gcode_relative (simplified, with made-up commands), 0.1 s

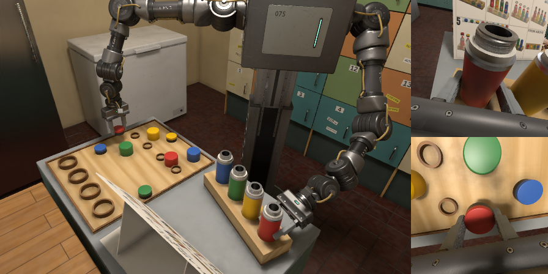R 161 -705 835, 0 0 -100, 78 -62 0, 50. L 627 -55 854, 51 -77 -37, -83 -55 0, 60. Base. Camera 1185 -211 1550, -82 -7 -57, -11 99 3

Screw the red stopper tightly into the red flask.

T1 G91 G1 X5.3 Y8.4 Z4.0 A0.1 B0.0 C1.0 S39.8
T2 G91 G1 X0.0 Y0.0 Z0.0 A0.0 B0.0 C0.0 S49.6
